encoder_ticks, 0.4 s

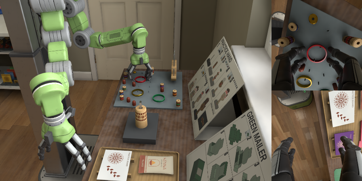R joints 72 -14 56 75 106 164 45, 200 -564 135, 0 1 -100, 98 -20 -1, 126, tips 18 -74 147, 18 74 147, -18 74 147, -18 -74 147. L joints -12 -26 29 104 129 135 -17, 348 140 24, 0 0 -100, 93 36 0, 60, tips 18 37 147, 18 -39 147, -18 -37 146, -18 38 146. Torso joints 675. Base. Camera 533 -1164 771, -14 84 -53, 99 13 -5
2866,1893,2684,2905,3251,3914,2565,126,18,-74,147,18,74,147,-18,74,147,-18,-74,147,1909,1752,2376,3226,3520,3586,1852,60,18,37,147,18,-39,147,-18,-37,146,-18,38,146,675,0,0,2048

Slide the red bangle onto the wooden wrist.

2866,1892,2684,2904,3250,3914,2565,126,18,-74,147,18,74,147,-18,74,147,-18,-74,147,1909,1752,2374,3226,3522,3583,1854,46,18,29,147,18,-32,147,-18,-30,146,-18,31,146,675,0,0,2048
